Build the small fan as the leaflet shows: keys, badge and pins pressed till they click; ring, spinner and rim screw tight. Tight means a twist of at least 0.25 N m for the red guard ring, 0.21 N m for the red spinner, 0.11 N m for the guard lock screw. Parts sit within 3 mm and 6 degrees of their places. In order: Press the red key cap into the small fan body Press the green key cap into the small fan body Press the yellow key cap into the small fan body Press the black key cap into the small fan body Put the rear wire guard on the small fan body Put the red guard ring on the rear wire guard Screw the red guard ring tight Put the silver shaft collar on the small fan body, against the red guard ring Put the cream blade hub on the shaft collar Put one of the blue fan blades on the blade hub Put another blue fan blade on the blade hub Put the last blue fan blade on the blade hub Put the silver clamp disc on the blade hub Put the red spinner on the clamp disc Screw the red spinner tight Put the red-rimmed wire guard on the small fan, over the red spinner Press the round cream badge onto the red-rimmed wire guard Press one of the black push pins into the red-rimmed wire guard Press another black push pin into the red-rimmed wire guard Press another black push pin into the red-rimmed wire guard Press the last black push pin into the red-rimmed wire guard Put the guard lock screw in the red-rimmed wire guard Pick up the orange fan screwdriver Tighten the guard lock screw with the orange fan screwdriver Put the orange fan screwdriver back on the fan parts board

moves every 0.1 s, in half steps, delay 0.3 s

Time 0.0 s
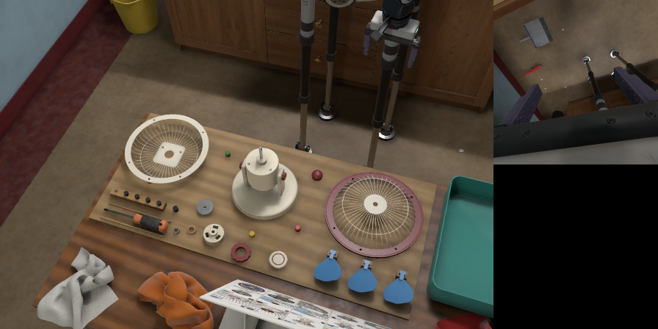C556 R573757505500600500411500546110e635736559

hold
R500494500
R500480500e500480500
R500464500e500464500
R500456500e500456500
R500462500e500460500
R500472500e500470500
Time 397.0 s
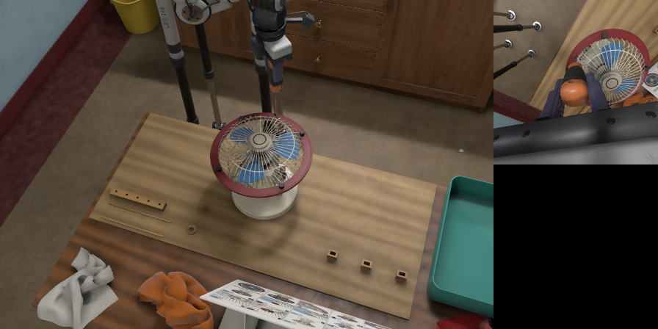C556 R496728470501600500543499410031e524705548

R498502499499514502500
R498504499499536502500
R499504497501562503500
R501504498501582503500
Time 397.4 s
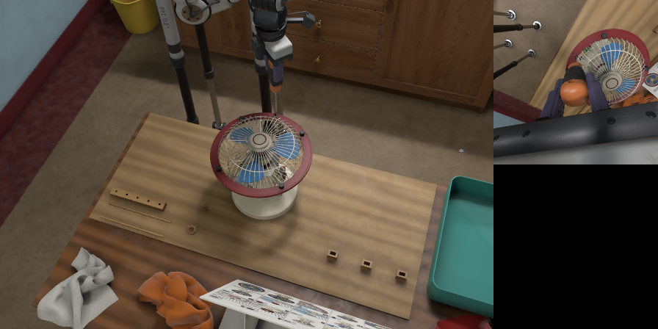C556 R496728470500600500542500409031e524706548

R501504498500594504500
R500504500501598503500
R498504499501598503500
R498504499501596503500
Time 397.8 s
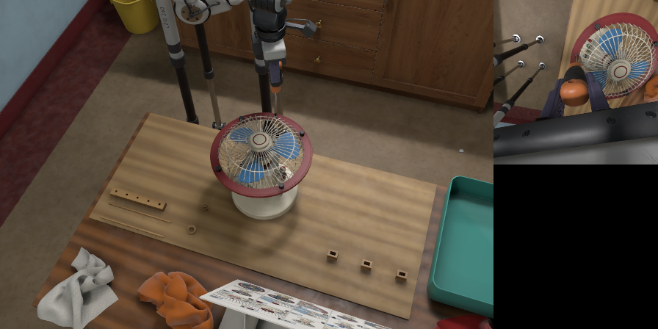C556 R496728470501600500494500400031e526712544

R500504500504596501500
R500504500504598501500
R499504502504598501500
R499504502503596499500
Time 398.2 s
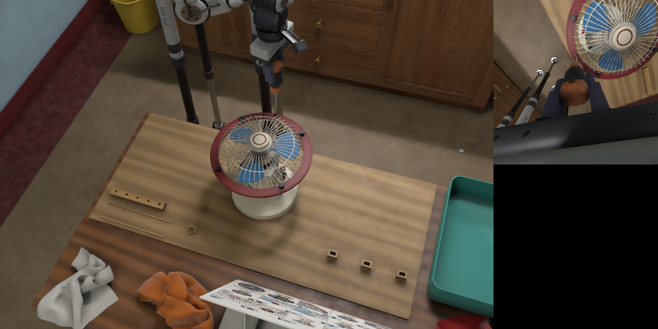C556 R496728469500600499430500428031e526713543

R499504502503596499500
R499506502503596499500
R501504503503598497500
R501504503503598497500
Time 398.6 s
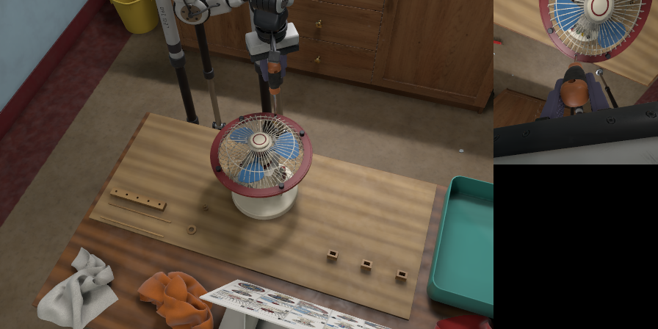C556 R496728469500600499400500491031e526713543

R502506501503596497500
R502506501503596497500
R504504501501596496500
R504504501501598496500
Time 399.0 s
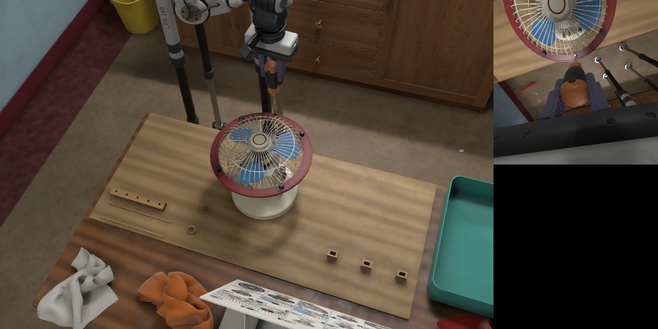C556 R495728469499600499419500559031e526713543

R504504501501598496500
R504506501500596496500
R504506501500596496500
R504504500500596496500
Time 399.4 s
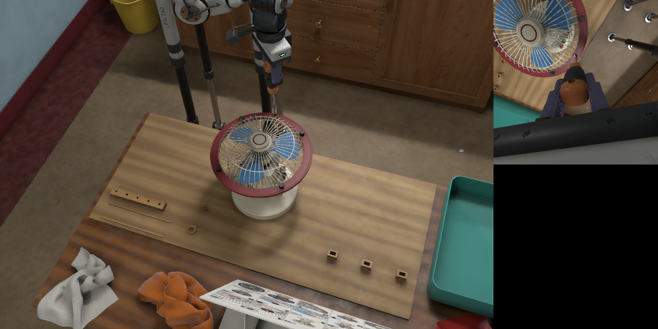C556 R495728469499600500477499597031e526713543

R504504500499596497500
R504504500497596497500
R504506500497598497500
R503506499497592497500
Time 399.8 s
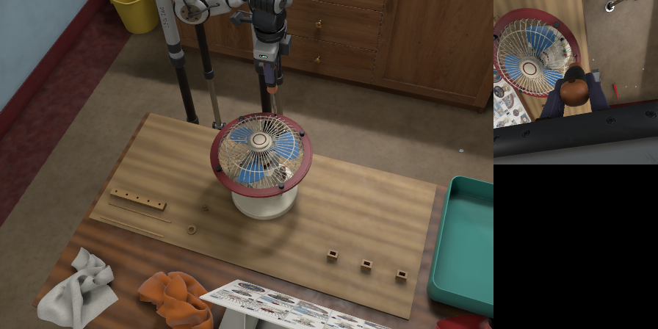C556 R495728470499600501546500589031e526713543

R503504497496580499500
R503504497496560499500
R501504496496532499500
R501504496
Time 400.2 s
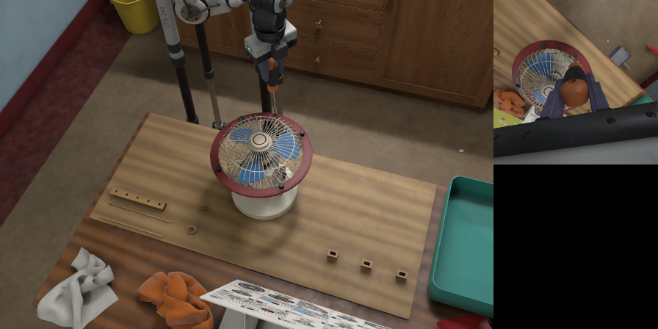C556 R495728470500600501592500540031e526713543

hold
hold
R501494498498500499500
R501488498498496499500e492470516
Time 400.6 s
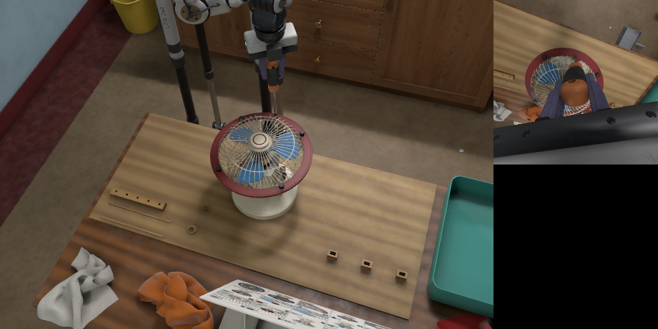C556 R495728470500600501598500520031e526713543

R501486498496474499500e485444535
R500494500496446499500e482444536
R500498500498418499500e491472518
R501500498500398500500e497494503
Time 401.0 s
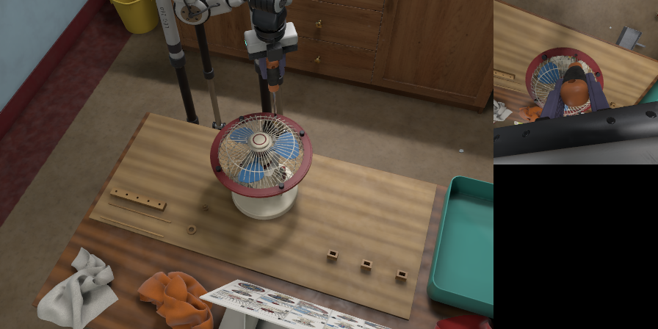C556 R496727470500600500597500522031e524707546

R501500498500388500500e498496499
R500500500500386500500e500500496
R500498500500386500500e501502496
R500500500500386500500e501500498
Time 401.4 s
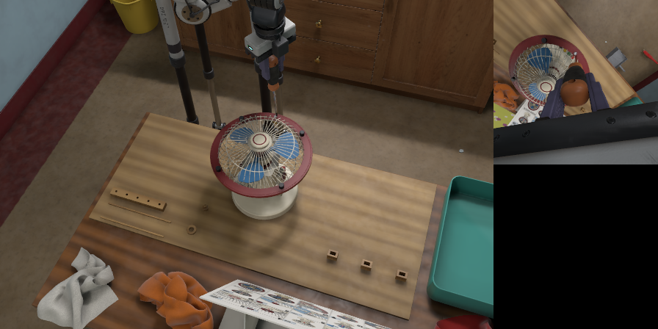C556 R496727470501600499565500576031e523703549

R500500500500386500500e500500500
R500500500500386500500e501502498
R500500500500386500500e501502498
R500500500500386500500e499498502
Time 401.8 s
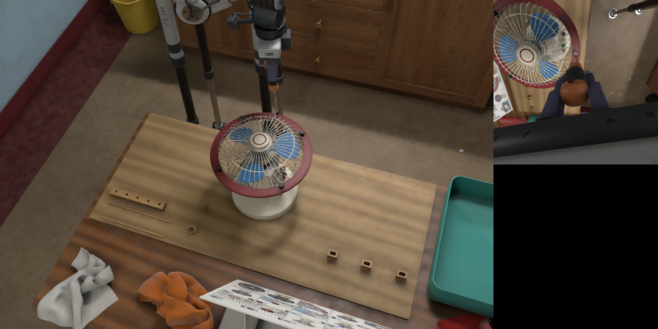C556 R496727470501600500486500599031e523703548

R500500500500386500500e500500500
R500498500500386500500e501502498
R500498500500386500500e500502500
R502500501500386500500e499498504
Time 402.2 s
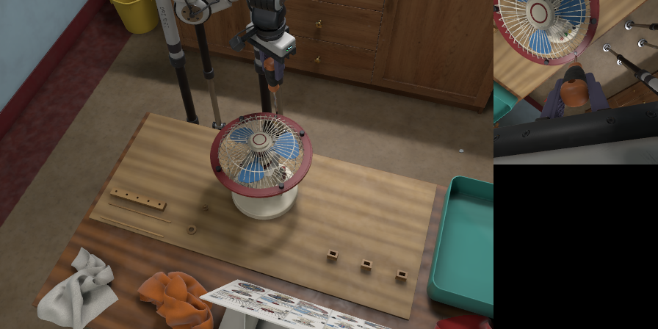C556 R496727470501600501417500556031e523703548

R502500501500386500500e501500503
R500500500499386502500e502502501
R500500500499386502500e501502503
R500500500500384500500e499500502
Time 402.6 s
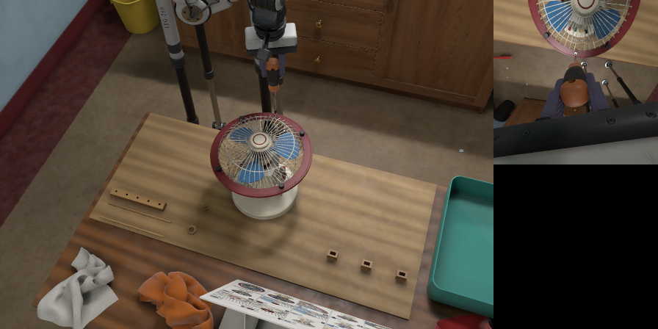C556 R496727470500600501403500476031e523703548

R500498500500384500500e500500500
R499500502500386500500e501500503
R499500502500386500500e500500504
R500500500500390500500e499500502
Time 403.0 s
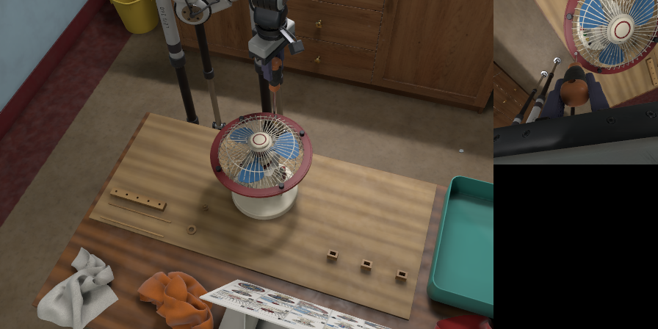C556 R496727470499600500464500407031e523703549

R500498500500408500500e501504498
R500498500500430500500
R500500500500460500500
hold
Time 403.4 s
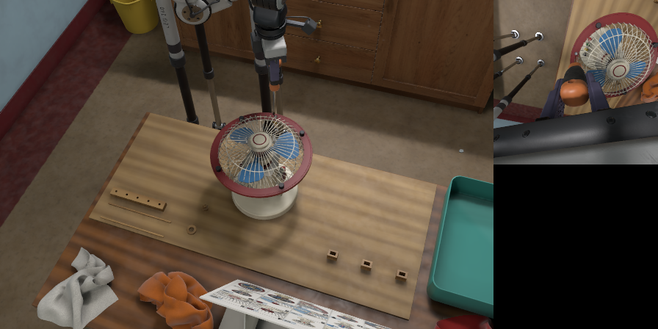C556 R496727470499600500533500406031e523703549

hold
R500500500500500500500
hold
R503502497
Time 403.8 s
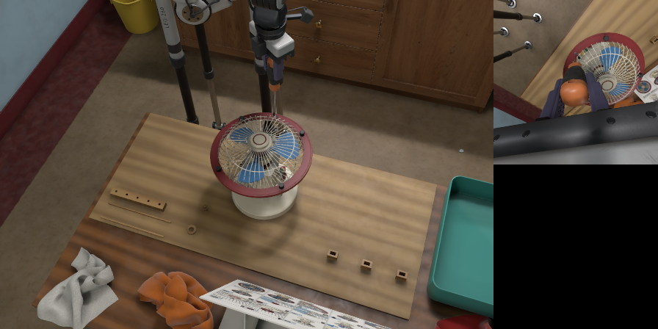C556 R496727470499600500555500416031e523702550

R508506495
R506510496
R503512499500504500500
R501510498500524500500
R501510498500548500500
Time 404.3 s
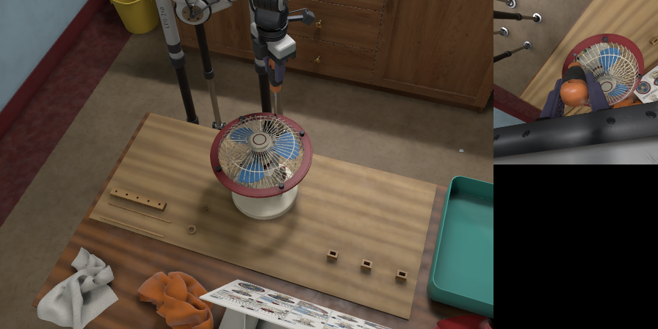C556 R497728469499600500555500416031e523703549

R499508497500572500500
R499506497500588500500
R499506497500596500500
R497506497500598500500
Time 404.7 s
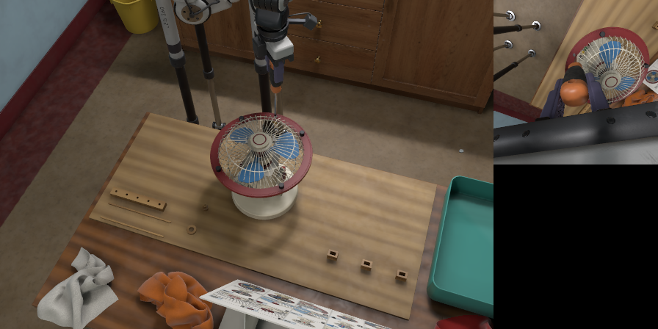C556 R497728469499600499526500404031e524707547

R496506499502598501500
R498504499502596501500
R497504501502596501500
R497506501502598501500
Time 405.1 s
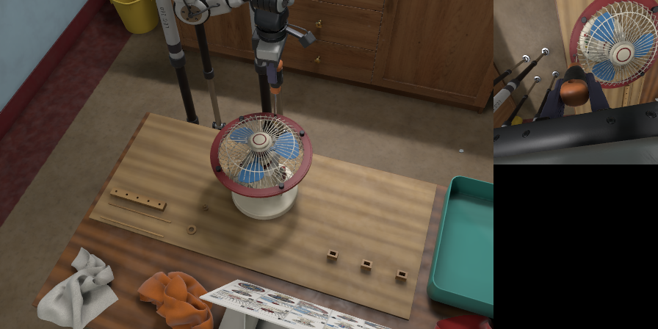C556 R496728469499600500458499409031e526713543

R497506501501598498500
R499506502501598498500
R499504502503598499500
R499502502502596501500
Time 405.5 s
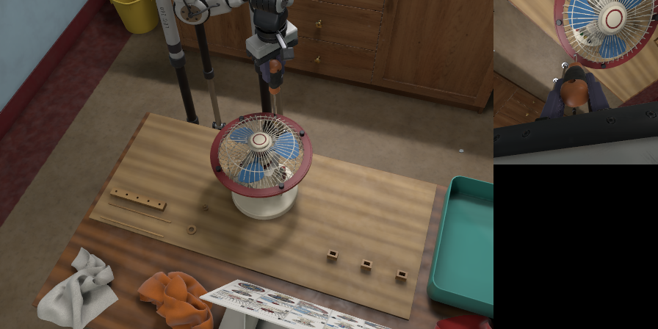C556 R496728469499600500409499458031e526712543

R499502504502596501500
R498504506503596499500
R500504504503596499500
R502504505503596499500
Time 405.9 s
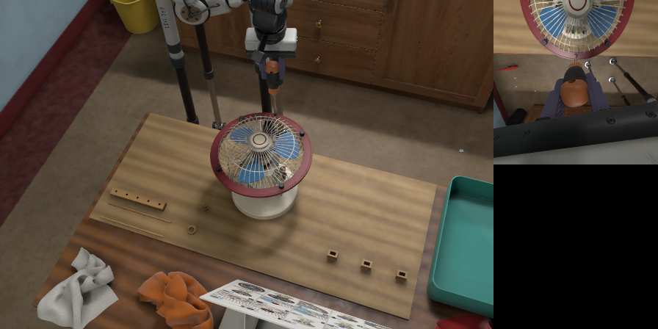C556 R496728469500600500404500528031e526713543

R503504503503596497500
R503504503503596497500
R503504503501596496500
R505504504501594496500
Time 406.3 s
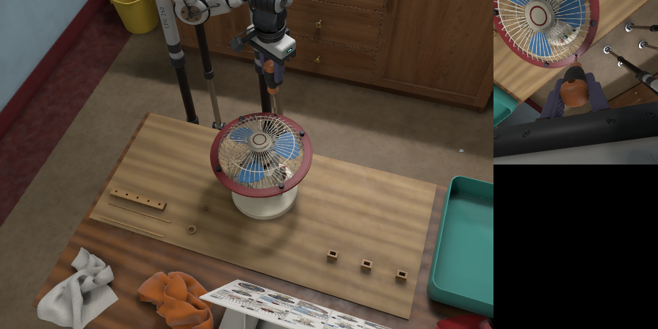C556 R495728469499600499445500584031e526713543

R506506502501594496500
R506506502502596494500
R506504500500596494500
R508504501500596496500
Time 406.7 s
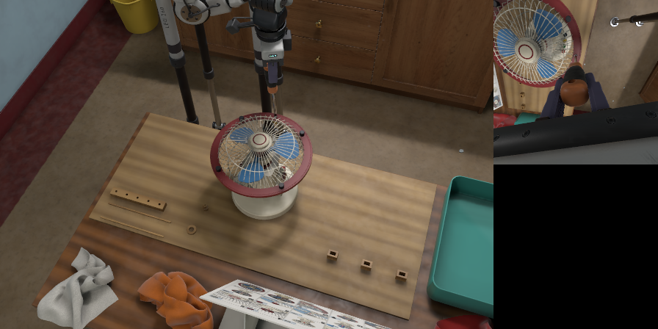C556 R495728470498600499521501598031e526714544

R509504499500596496500
R507506498498596495500
R506504496498586493500
R506504496498570495500
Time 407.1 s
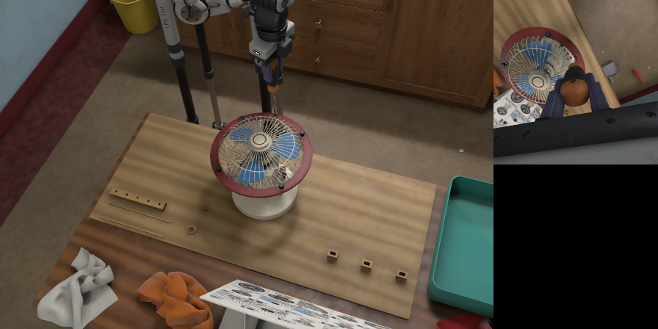C556 R496728470498600500574502567031e526714544

R506504496498546495500
hold
R503504497498504495500
hold
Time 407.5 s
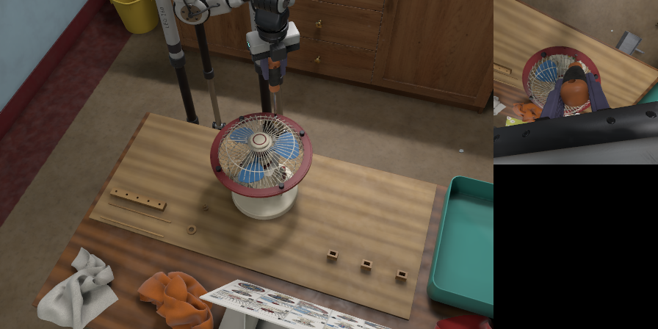C556 R496728470498600500598502521031e526714544

R501500498500500500500
R501496498
R501490498498498495500e495480509
R502488501496482494500e488454527
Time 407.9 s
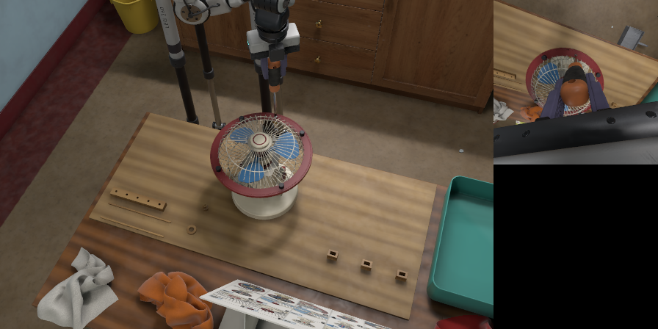C556 R496728470498600501598502519031e526713544

R502492501497458497500e482440538
R499498504498430499500e486458527
R497500501500404500500e495486509
R496500500500390500500e500498500
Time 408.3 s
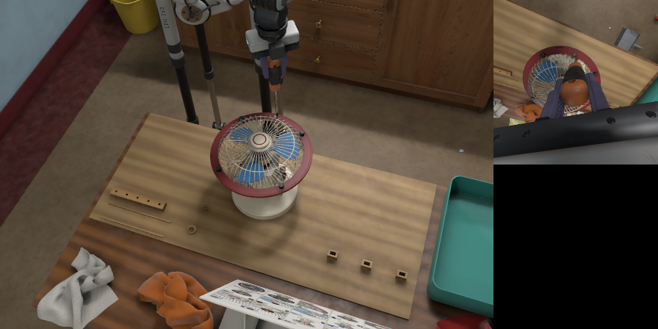C556 R497727470500600499594500533031e524705548

R495500502500386500500e500500500
R495498502500386500500e500500500
R495498502500386500500e499500497
R496500499500386500500e500500496
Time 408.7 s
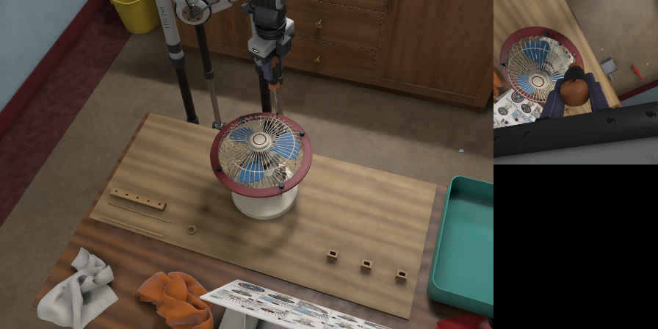C556 R496727471501600500546500589031e523703549

R496500499500386500500e500498496
R497500497500386500500e500502494
R495500496500386500500e500502494
R495500496500386500500e500500496
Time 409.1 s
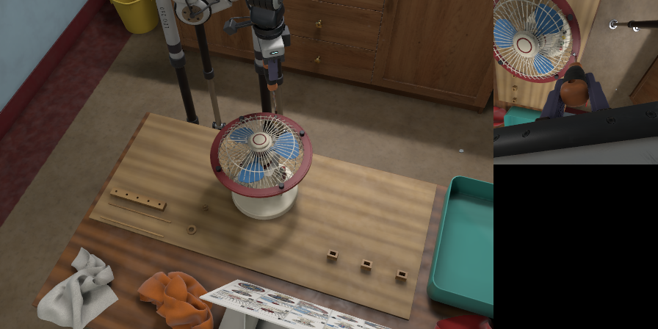C556 R495727471501600500464500593031e523703549

R497500497500386500500e500500496
R500500496500386500500e500500496
R502498494500386500500e500500496
R502498494500386500500e500500496
